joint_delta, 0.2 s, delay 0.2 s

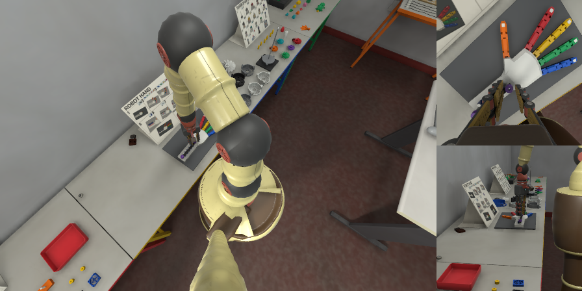R joints 15 10 46 111 0 13 18, 401 -99 72, 0 0 -100, -54 -84 0, 30. Torso joints 253. Camera 14 144 971, 26 -31 -91, -77 -64 0

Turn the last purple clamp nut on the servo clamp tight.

R501501500501502500197500
